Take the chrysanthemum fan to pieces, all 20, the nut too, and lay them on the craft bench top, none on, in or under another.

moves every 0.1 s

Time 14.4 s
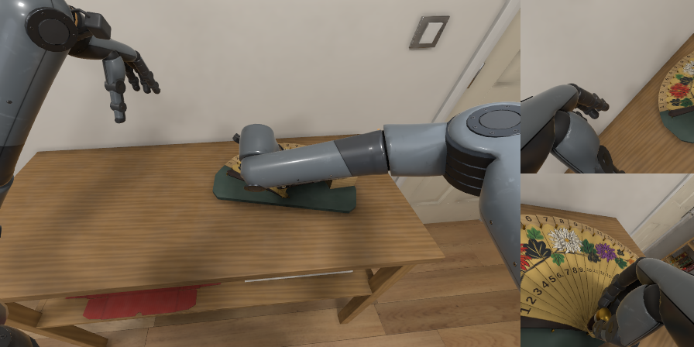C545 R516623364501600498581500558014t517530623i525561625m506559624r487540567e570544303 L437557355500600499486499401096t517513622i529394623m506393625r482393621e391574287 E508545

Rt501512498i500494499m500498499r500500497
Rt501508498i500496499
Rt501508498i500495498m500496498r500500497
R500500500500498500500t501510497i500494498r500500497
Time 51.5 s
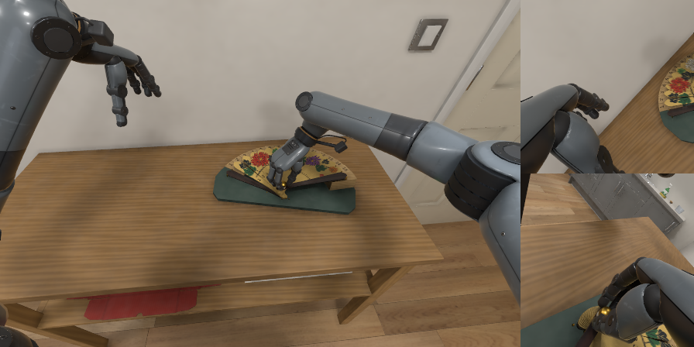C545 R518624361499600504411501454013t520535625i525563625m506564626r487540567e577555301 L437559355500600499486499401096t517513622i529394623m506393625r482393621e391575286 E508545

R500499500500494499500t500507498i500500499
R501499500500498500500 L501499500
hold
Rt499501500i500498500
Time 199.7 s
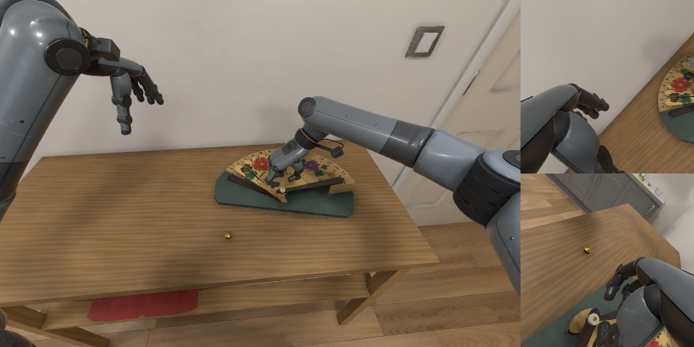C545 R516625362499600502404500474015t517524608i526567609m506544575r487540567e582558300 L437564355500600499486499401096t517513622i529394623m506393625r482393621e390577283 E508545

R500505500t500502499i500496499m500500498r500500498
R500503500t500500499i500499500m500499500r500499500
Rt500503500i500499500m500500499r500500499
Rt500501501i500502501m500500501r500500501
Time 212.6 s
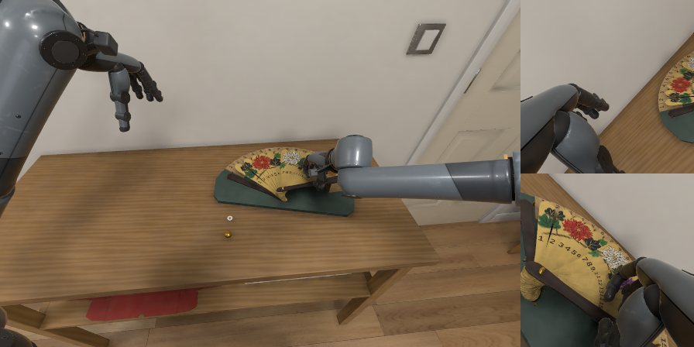C545 R539630370502600500474500597011t517527608i526566609m506544575r487540567e604544287 L437562355500600499486499401096t517513622i529394623m506393625r482393621e390576284 E508545

R500507499
R500506499
R500504500
R499502500
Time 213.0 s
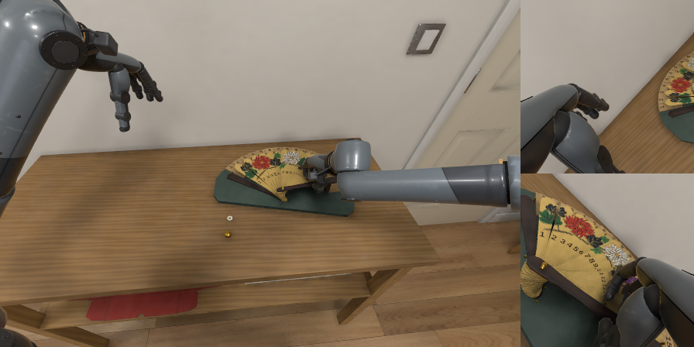C545 R539633370502600500474500597011t517527608i526566609m506544575r487540567e604546287 L437562355500600499486499401096t517513622i529394623m506393625r482393621e390576284 E508545

hold
R500500500
hold
Rt500503500i500497500
Rt500505500i500495500
Ri500495500
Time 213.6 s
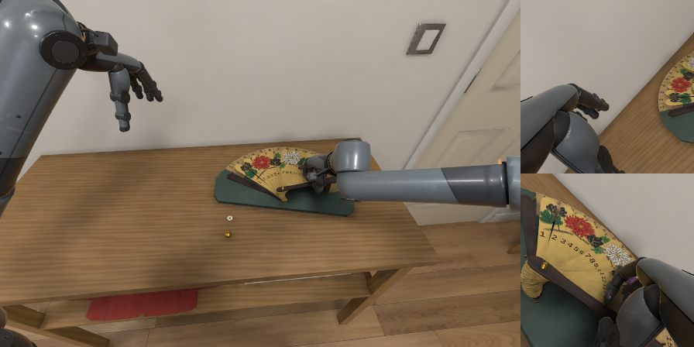C545 R539633370502600500474500597008t517530608i525563609m506544575r487540567e603546287 L437562355500600499486499401096t517513622i529394623m506393625r482393621e390576284 E508545

Rt500501500i500495500
Rt500497500i500495500
Rt500499499i500498499
Rt501503497i500498497m500500497r500500497
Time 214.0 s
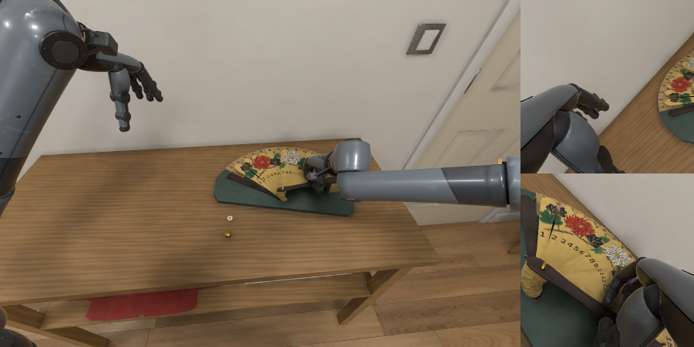C545 R539633370502600500474500597007t517528608i525559609m506544575r487540567e604546287 L437562355500600499486499401096t517513622i529394623m506393625r482393621e390576284 E508545

Rt501505498
Rt501506498i500496499m500500497r500500497
Rt500505499m500500497r500500497
Rm500500497r500500497
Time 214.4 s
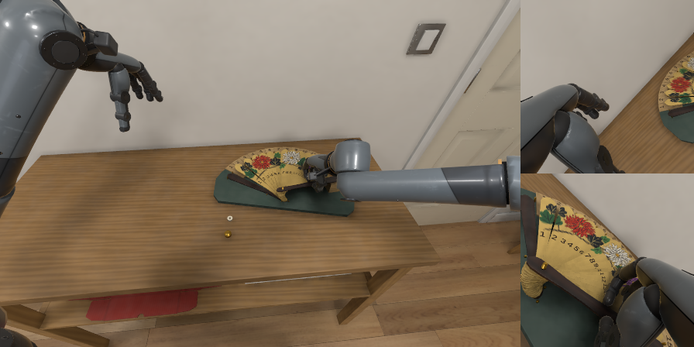C545 R539633370502600500474500597006t518529608i525559609m506544571r487540563e603546287 L437562355500600499486499401096t517513622i529394623m506393625r482393621e390576284 E508545

Rm500500497r500500497
Ri500496498m500500497r500500497
hold
R500499500m500500497r500501498
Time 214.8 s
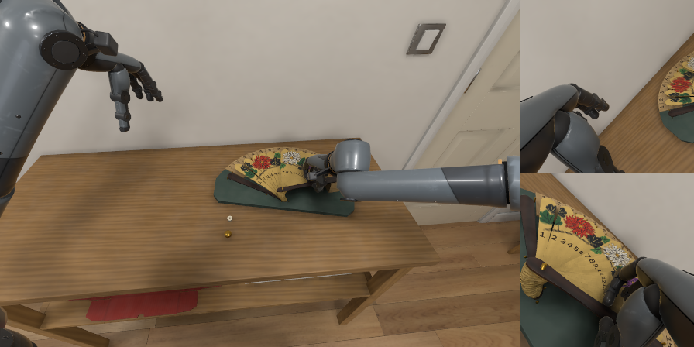C545 R539633370502600500474500597006t517529608i525559609m506544567r487540559e604546287 L437562355500600499486499401096t517513622i529394623m506393625r482393621e390576284 E508545

R500497500
R500494500
R500492499m500501498r500501499
R500492499e500492500
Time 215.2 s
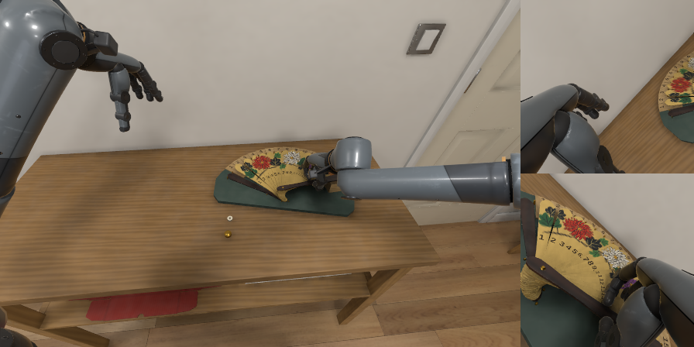C545 R539631370502600500474500597006t517529608i525559609m506544565r487542558e604545286 L437562355500600499486499401096t517513622i529394623m506393625r482393621e390576284 E508545

R500493500
R500494500
R500497499
hold
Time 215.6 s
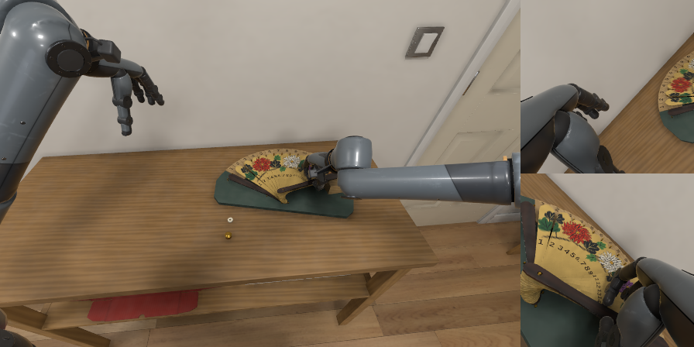C545 R539630370502600500474500597006t517530608i525559609m506545563r487542557e604544286 L437564355500600499486499401096t517513622i529394623m506393625r482393621e390577283 E508545

hold
R501499500t501506498i500495498r500501499
hold
hold
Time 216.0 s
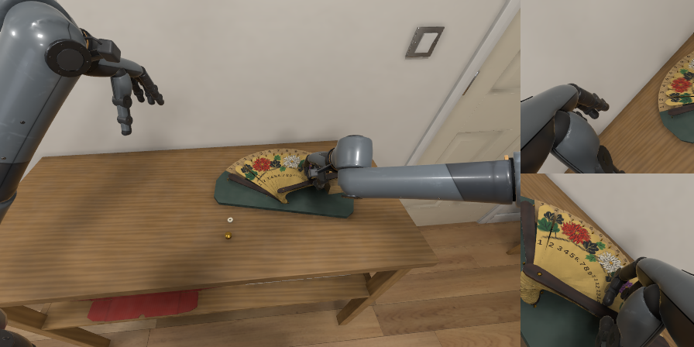C545 R539630370502600500474500597005t517530608i525559609m506545563r486543556e604544286 L437564355500600499486499401096t517513622i529394623m506393625r482393621e390577283 E508545

hold
R500498500
R500496500
R500493500
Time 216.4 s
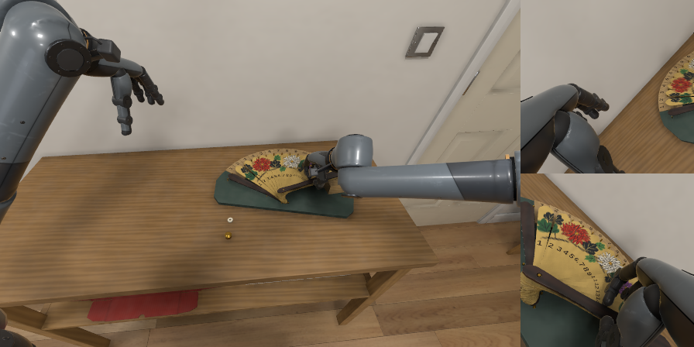C545 R539629370502600500474500597005t517530608i525559610m506545563r486543556e604544286 L437564355500600499486499401096t517513622i529394623m506393625r482393621e390577283 E508545

R500491500
R500492499
R500494499
R500497500500499500500
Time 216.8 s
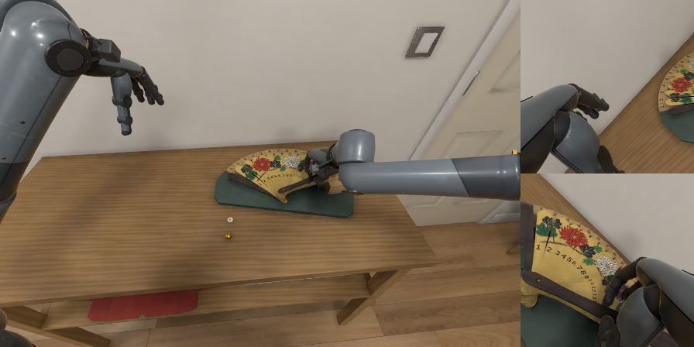C545 R539626370502600500474500597005t517531608i525559609m506545563r486543556e604542286 L437564355500600499486499401096t517513622i529394623m506393625r482393621e390577283 E508545

hold
hold
hold
hold
hold
